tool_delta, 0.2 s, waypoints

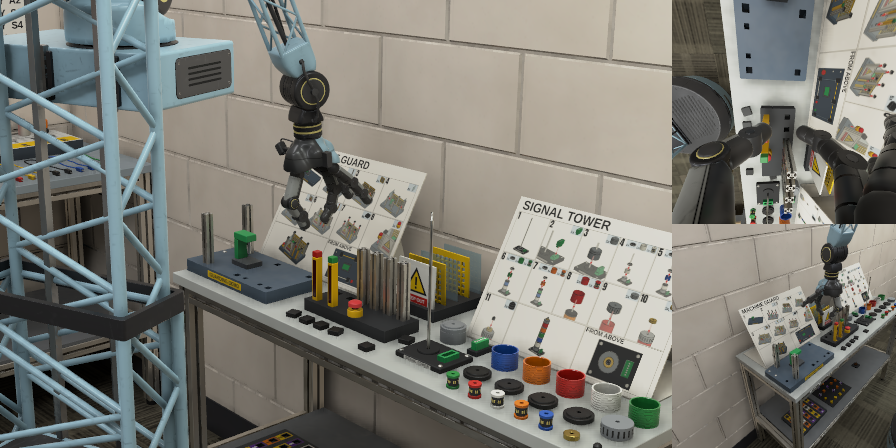R -44 610 2185, 7 100 6, 76 -9 65, 32, tips 0 -28 176, 30 124 157, 0 27 178, -30 124 157. Camera 802, 0 28 96, 100 0 0

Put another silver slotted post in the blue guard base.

R439512504500500500501t500500500i500500500m500500500r500500500
